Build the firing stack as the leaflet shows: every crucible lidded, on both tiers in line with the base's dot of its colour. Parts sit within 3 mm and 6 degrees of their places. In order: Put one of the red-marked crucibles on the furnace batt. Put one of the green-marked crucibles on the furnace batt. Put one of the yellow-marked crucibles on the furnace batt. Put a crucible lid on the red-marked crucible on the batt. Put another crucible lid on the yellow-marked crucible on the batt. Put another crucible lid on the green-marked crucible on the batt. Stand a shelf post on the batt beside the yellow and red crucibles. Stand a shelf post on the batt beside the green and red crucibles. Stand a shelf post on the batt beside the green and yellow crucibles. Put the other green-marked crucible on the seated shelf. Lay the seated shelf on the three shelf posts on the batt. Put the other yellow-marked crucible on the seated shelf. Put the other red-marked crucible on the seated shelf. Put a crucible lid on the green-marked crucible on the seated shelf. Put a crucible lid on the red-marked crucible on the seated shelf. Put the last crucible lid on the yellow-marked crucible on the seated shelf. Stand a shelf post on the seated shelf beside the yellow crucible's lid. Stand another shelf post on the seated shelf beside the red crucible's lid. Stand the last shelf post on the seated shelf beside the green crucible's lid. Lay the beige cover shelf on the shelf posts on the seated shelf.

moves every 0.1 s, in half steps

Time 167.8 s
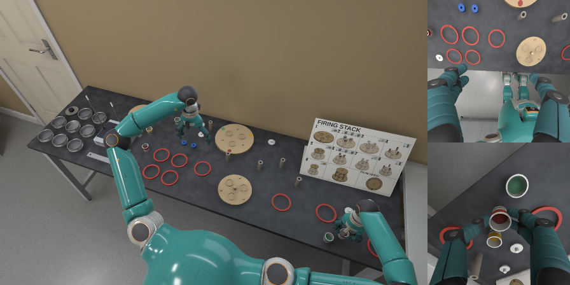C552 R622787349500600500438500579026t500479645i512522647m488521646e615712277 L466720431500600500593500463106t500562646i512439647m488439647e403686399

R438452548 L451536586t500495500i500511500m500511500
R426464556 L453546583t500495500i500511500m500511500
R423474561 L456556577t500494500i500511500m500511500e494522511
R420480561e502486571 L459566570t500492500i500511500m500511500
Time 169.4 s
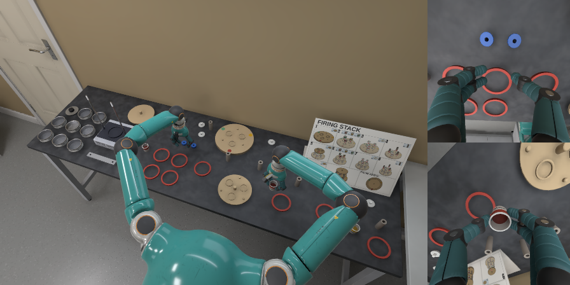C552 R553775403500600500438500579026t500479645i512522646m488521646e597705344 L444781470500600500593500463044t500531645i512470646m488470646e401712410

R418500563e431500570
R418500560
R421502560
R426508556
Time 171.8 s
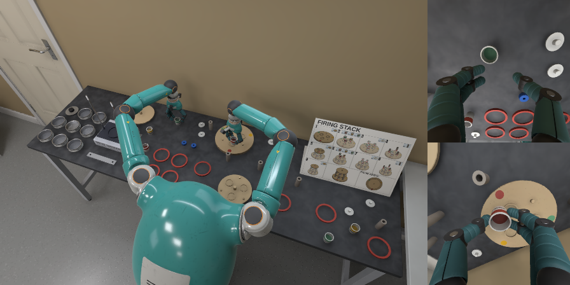C552 R513779474499600500439499579026t500479645i512522646m488521646e559711415 L432782520500600500593500463048t500533646i512468647m488468647e389712461

B519514500
R501496496 B510507500
hold
hold
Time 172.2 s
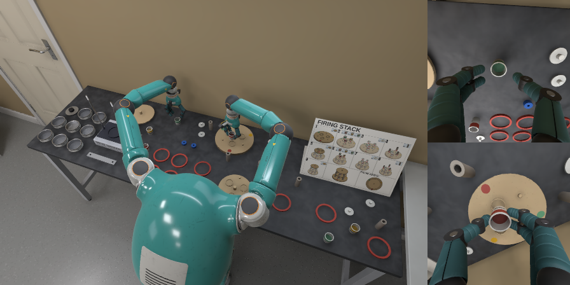C552 R511779481499600500439499579026t500479645i512522646m488521646e557711422 L431782527500600500593500463048t500533646i512468647m488468647e387712467

hold
hold
hold
hold
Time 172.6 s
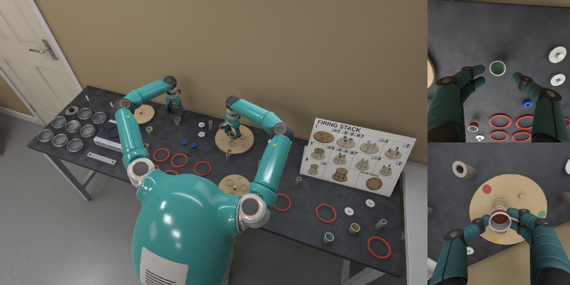C552 R512778480499600501439499579026t500479645i512522646m488521646e557711421 L431781526500600500593500463048t500533646i512468647m488468647e387712467

hold
R500518500 L500532500t500495500i500504500m500504500
R500536500501500498500 L500560500t500492499i500506499m500506499
R500544500 L500558500t500497500i500503500m500503500
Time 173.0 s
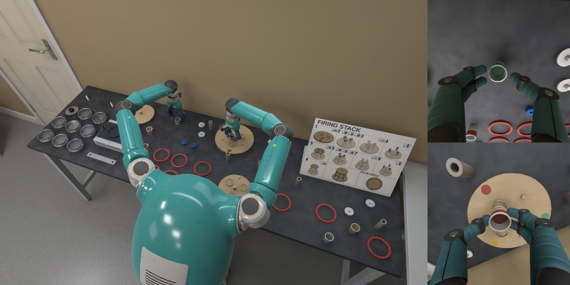C552 R512783480500600501439499579026t500479645i512522646m488521646e557713422 L431790526500600500593500463039t500528645i512472646m488472646e387715468

R500538500503500500500 L500536500t500491498i500507499m500507499
R501528498 L498518499t500501500i500500501m500500501
R503518500 Li500499500m500499500
R500514500 L500500500t500504501
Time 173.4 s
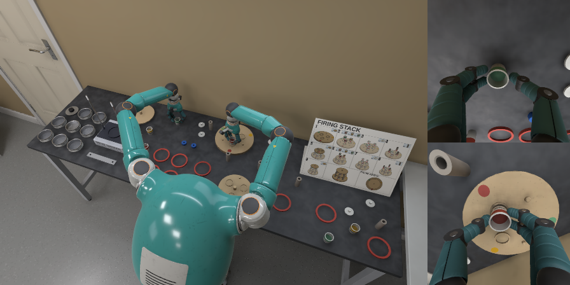C552 R512789480500600502439498579026t500479645i512522646m488521646e558716422 L431793526500600500593500463037t500528645i512473647m488473647e387717468

R500510500
R500506500
hold
hold
R500502500t500503499i500497499m500497499 L500502500t500495500i500505500m500505500
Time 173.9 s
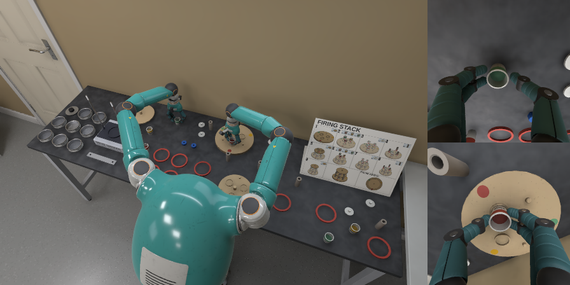C552 R512790480500600502439498579025t500479645i512522646m488521646e558717422 L431793526500600500593500463039t500528645i512473646m488473646e387717468

R500504500t500499500i500500501m500499500
Rt500498500i500501500m500502500 L500502500t500495500i500505500m500505500
Rt500497500i500503500m500503500 Lt500495500i500505500m500505500
Rt500497500i500504500m500504500 Lt500498500i500502500m500501500
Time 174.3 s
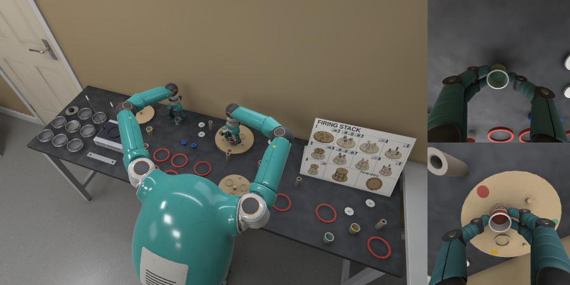C552 R512791480500600502439498579030t500476645i512524646m488523646e558717423 L431793526500600500593500463028t500523646i512478647m488478647e387717468

Rt500495500i500505500m500505500 Lt500497499i500502499m500502499
Lt500494498i500504499m500504499
Rt500497500 Lt500493497i500505498m500505498
R500494500 L500498500t500493498i500507499m500506499
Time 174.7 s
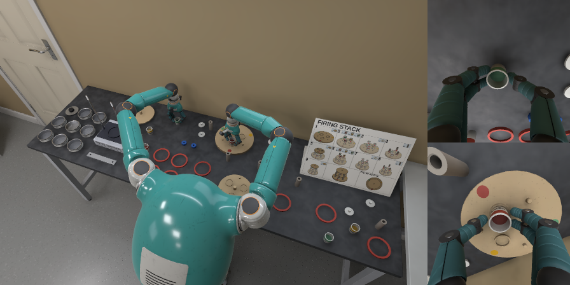C552 R512791480500600502439498579039t500472645i512528647m488528646e558717423 L431793526500600500593500463027t500522645i512478646m488479646e387717468

R500472500 L500480500i500507498
R505452497t500495500i500504500m500504500e502466491 L504458498
R524452476e525462479 L519448482
R549466452 L537450461t500493498i500505499
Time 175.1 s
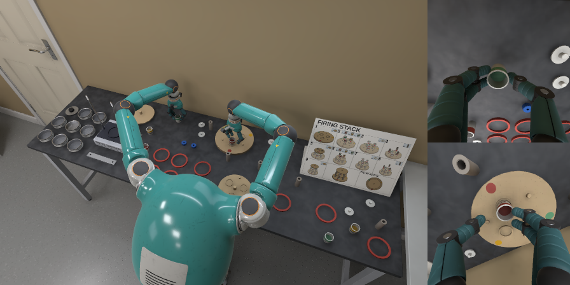C552 R515782476500600502439498579046t500468645i512531647m488531646e560711420 L433785524500600500593500463026t500522645i512479646m488479646e387714467

R567482436 L556460447
R575494430m500501500 L567470439e508476496
R578498426 L573478438e520476501
R578500426 L575484440e526480503
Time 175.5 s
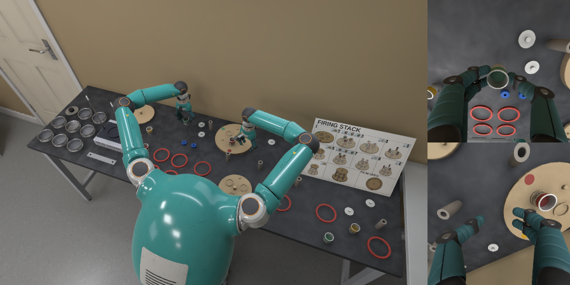C552 R532780461500600503439498579048t500467645i512532647m488532646e578708406 L448778511500600501593501463027t500522645i512478647m488479647e388708467

R578502426 L581490445e539486509
R578502426 L586494451e548490511
R578500426 L590496459e561494513
R578500426 L592498466e570494513
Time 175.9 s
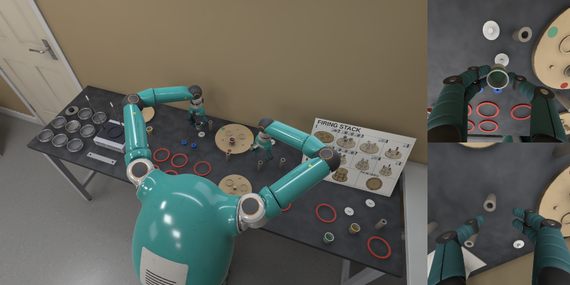C552 R548780444500600503439498579048t500467645i512532647m488532646e592708387 L467777500499600500593501463027t500522645i512478647m488479647e399706469

R578498426496500499500 L596498477
R578500426 L597502486
R578502426 L597506494
R576500428 L597508498
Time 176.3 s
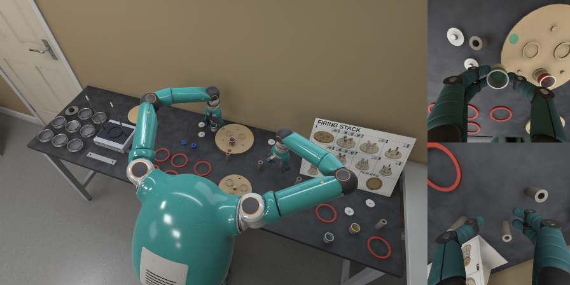C552 R565780428500600501439499579048t500467645i512532647m488532646e600709365 L489778498499600500593501463027t500522645i512478647m488479647e418707471

R578500426 L593512503
R578500426 L585518507
R578498426 L565526506
R576500425 L546528504
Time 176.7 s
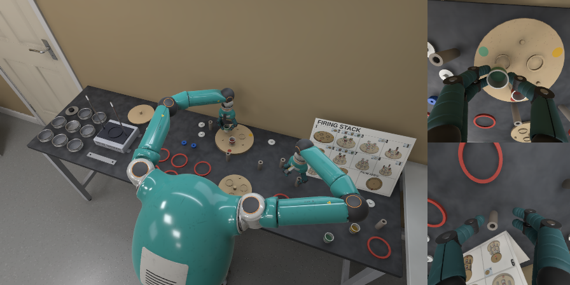C552 R582780411500600501439499579048t500467645i512532647m488532646e601711342 L505783499499600500593501463027t500522645i512478647m488479647e436713469

R576500425 L523518503
R578500426e481512412 L507506501
R576500428e479516421
R576500428
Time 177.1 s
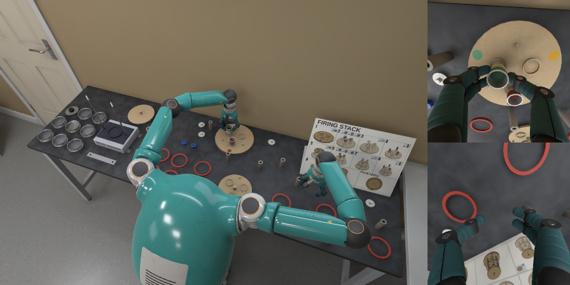C552 R599780395500600501439499579048t500467645i512532647m488532646e597713322 L507784499500600500593500463027t500522645i512478647m488479647e440715469

R578500426
R577500424
R578500426
R578500426e477506461
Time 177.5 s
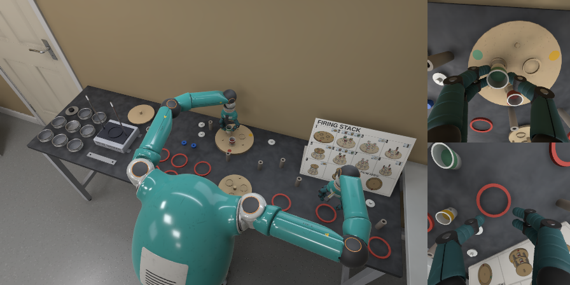C552 R616780378500600501439499579048t500467645i512532647m488532646e591714309 L507784499500600500593500463027t500522645i512478647m488479647e440715469

R578502426498500499500e483510471
R576506428e485508475
R574510431e490504484
R567516436e493504489
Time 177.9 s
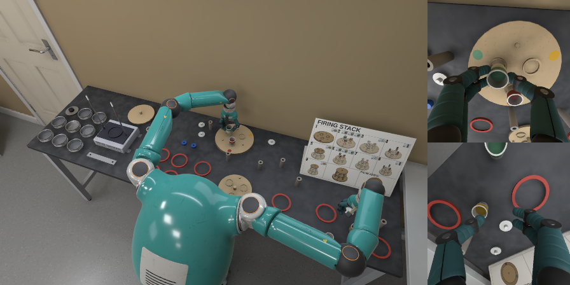C552 R632782362500600501439499579048t500467645i512532647m488532646e588716304 L507784499500600500593500463027t500522645i512478647m488479647e440715469

R552524449
R536528465
R519520482
hold
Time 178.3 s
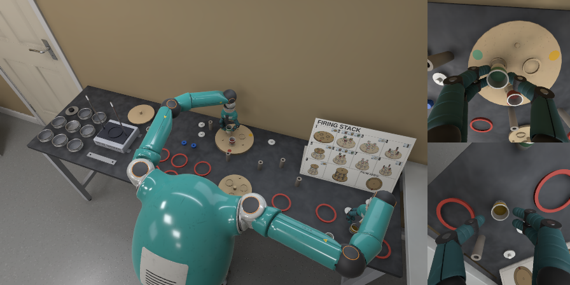C552 R639787356500600500439500579048t500467645i512532647m488532646e588716303 L507784499500600500593500463027t500522645i512478647m488479647e440715469

R500500500
hold
R498502499t500504500i500496500m500496500
R496516499t500502500i500498500m500498500 L502508501500500503500
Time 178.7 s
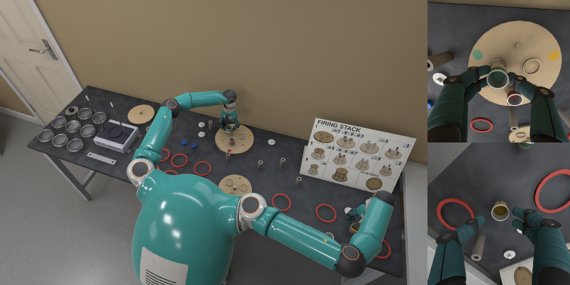C552 R639787356500600500439500579045t500468645i512530647m488530646e587716303 L507784499500600500593501463027t500522645i512478647m488479647e440715469

R496530499t500506499i500495499m500496499 L502516501502500504500
R497534500t500501500i500499500m500499500 L502518501
R499530502t500503500i500497500m500497500 L500516500
R499518502t500500501i500500501m500499501 L499512502
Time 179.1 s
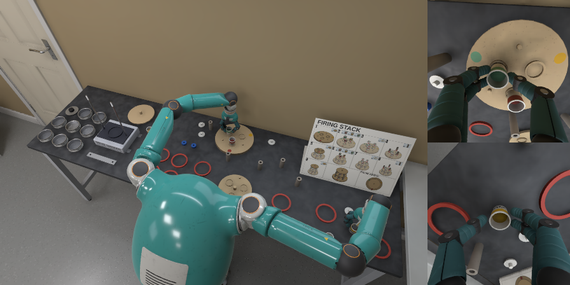C552 R638794356500600500439500579039t500471645i512527646m488528646e588716304 L507788499498600501593502463027t500522645i512478647m488479647e441717469

Rt500503500i500498500m500498500 L500510500
Rt500500501i500501500m500500501 L500506500
Rt500499500i500500499m500501500
Rt500499500i500501500m500501500
hold
Rt500505500i500497501m500495500 Lt500495499i500505499m500504499
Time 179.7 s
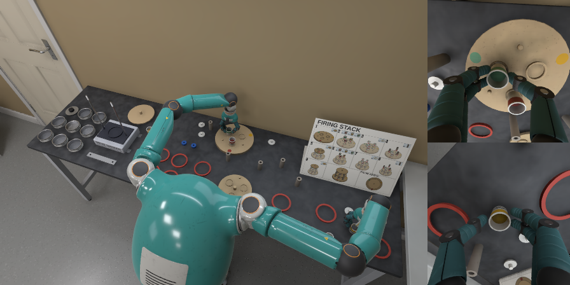C552 R638794356500600500439500579039t500472645i512528646m488528647e588716304 L507789499498600501593502463026t500522645i512478647m488479647e441718469

Ri500495500 L500502500t500498500i500502500m500501500
R500502500t500505500i500495500m500495500 Lt500501500i500499500m500499500
Rt500505500i500494500m500495500 L500504500t500502500i500498500m500498500
Rt500504500i500495500m500495500 Lt500503500i500496500m500496500
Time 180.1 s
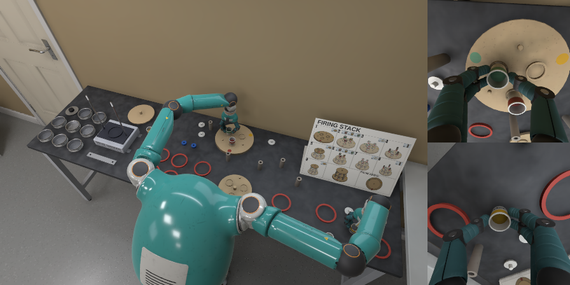C552 R638794356500600500439500579029t500477646i512523647m488523647e588716304 L507789499498600501593502463029t500524645i512477647m488478647e441718469

Rt500502499i500499499m500498499 Lt500504500i500495500m500495500
Rt500505498i500497499m500496499 Lt500504500m500495500
Rt500508497i500496498m500495498 Lt500503500
hold
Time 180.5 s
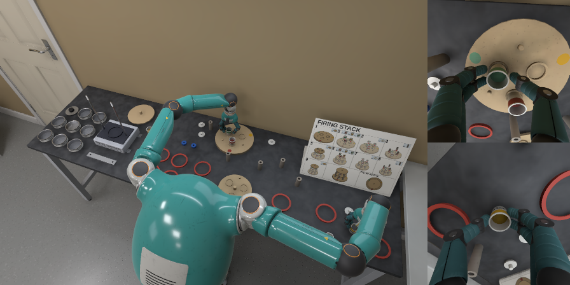C552 R638794356500600500439500579027t500478645i512521646m488522647e588716304 L507789499498600501593502463039t500528646i512472647m488473647e441718469

R500496500i500495499m500493498 L500494500
R500478500 L500472500
R497458503e495500493 L496452502500498500500t500496500i500505500m500505500e500470497
R482444519e498502496 L473452514500490500500t500495500i500506500
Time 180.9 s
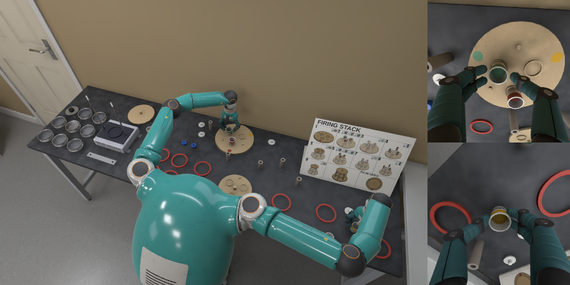C552 R638790356500600500439500579026t500478645i512521646m488522647e588716303 L507784499498600501593502463038t500528646i512473647m488473647e441714469

R466440539499502502500e500500500 L448468530498482499500t500495500m500505500
R449446559 L429482540498478496500t500495500i500505500m500505500
R438458576500502500500 L419494543498476496500t500497499i500503499m500503499
R432470581 L418498544500474497500t500494498i500505498m500505498
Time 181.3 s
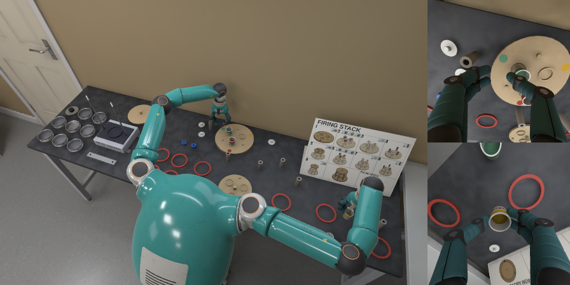C552 R628778368500600500440500580026t500478645i512521647m488522647e589715305 L492779507500600500598500478026t500522645i512479647m488479647e428711471

R432478581500502500500 L418500544500474497500t500499500i500501500m500501500
R431482583 L418500544500474497500t500497500i500503500m500503500
R431484583 L419504543500474497500t500495498i500504499m500504499
R429488584502502501500 L430518536500476497500t500500501i500501500m500500501
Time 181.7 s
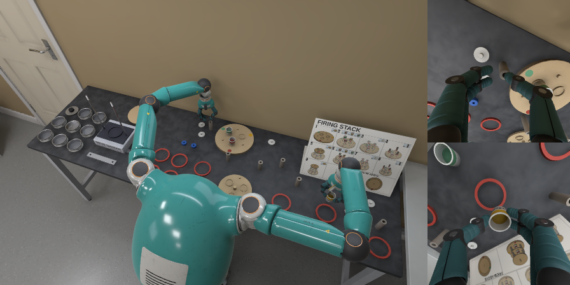C552 R613774387501600500440501580026t500478645i512521647m488522647e594713315 L475779517503600500600497498018t500518644i512483646m488483646e414712472

R429492584 L446534528500478497500t500503501i500498501e466510501
R431496586 L468544518500480497500m500498501
R431498586500502500500 L487546507501484498500
R431500583 L496530502
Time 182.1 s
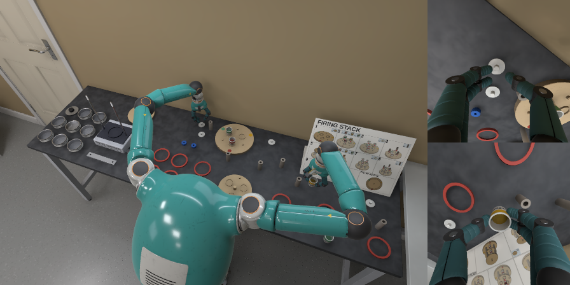C552 R597773405501600500442500581026t500478645i512521647m488522647e599711331 L467788521505600501599495513022t500520645i512481647m488481647e409715473

R431498583502502501500 L500510500500498500500
R431498583502502501500
R429500584e499486600
R429500584502502501500
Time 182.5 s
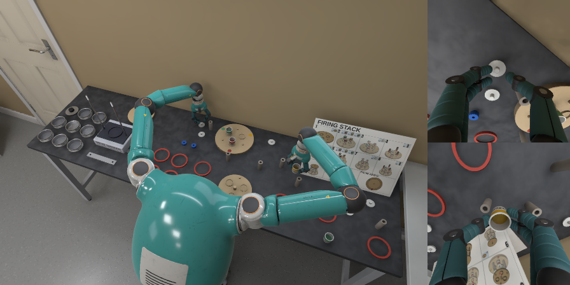C552 R582773424500600500443500582026t500478645i512521647m488522647e601709353 L467789521504600501599495514022t500520645i512481647m488481647e409715473

R429498584
R431502583500502500500
R431500583
R429500584503502500500e465496598 L500500500
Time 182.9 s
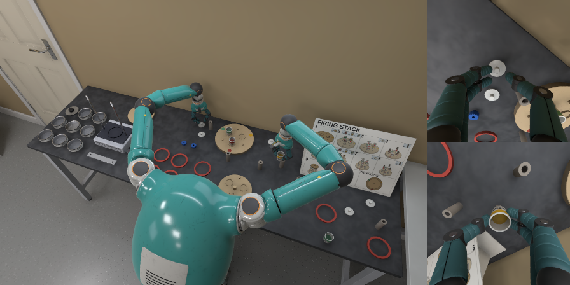C552 R567773443500600500444500583026t500478645i512521647m488522647e597708375 L467789521504600501599496514022t500520645i512481647m488481647e409715473

R429500584e456494596
R429500584e449498595
R429502584502502501500e445500587
R429506584
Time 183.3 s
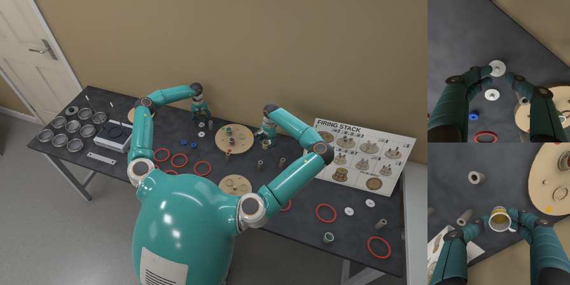C552 R551773462500600500445500584026t500478645i512521647m488522647e586707396 L467789521504600501599496514022t500520645i512481647m488481647e409715473

R431508583
R431514583501502498500
R431520583
R436526576503502500500e419520565
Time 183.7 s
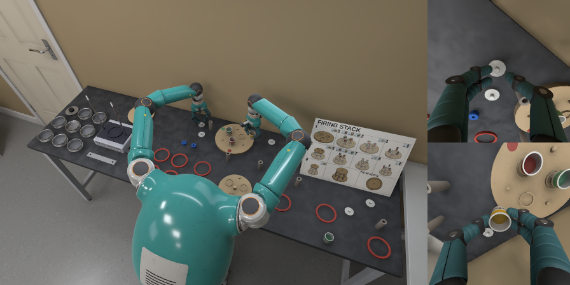C552 R536776480501600500446500584026t500478645i512521647m488522647e570711414 L467789521504600501599496514022t500520645i512481647m488481647e409715473

R443532570
R457538553
R472540534
R489524517
